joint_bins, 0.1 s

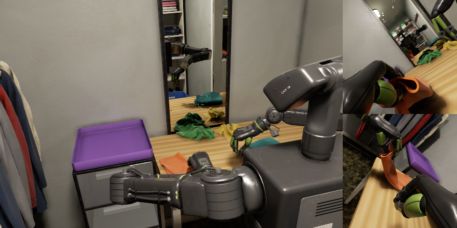R joints 80 43 -83 100 95 -46 -24, 499 -53 952, 13 14 -98, 25 95 17, 0, tips 14 43 123, 21 51 126, 4 49 124, -13 51 122, -28 53 109. L joints 67 48 -101 136 -19 -91 98, 462 136 942, 65 0 -76, -76 0 -65, 1, tips 17 -40 123, 25 -56 126, 5 -56 125, -13 -50 122, -27 -52 109. Torso joints 404. Base. Camera -409 413 1580, 90 -18 -40, -22 -97 -6

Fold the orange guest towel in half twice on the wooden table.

129 128 128 128 128 127 128 0 128 128 128 128 128 128 128 128 128 128 128 128 128 128 128 139 129 138 132 154 128 121 0 128 128 128 128 128 128 128 128 128 128 128 128 128 128 128 126 128 128 128
